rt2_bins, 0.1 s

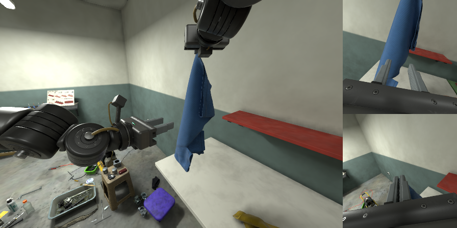R 616 -94 1496, 99 -1 -17, -1 -100 0, 3. L 503 21 1271, 68 -73 -7, -73 -68 0, 40. Base. Head 0 20. Camera 144 0 1434, 94 0 -34, 0 -100 0

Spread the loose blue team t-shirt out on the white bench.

0 128 128 128 128 128 128 249 128 128 128 128 128 128 162 126 128 140 128 128
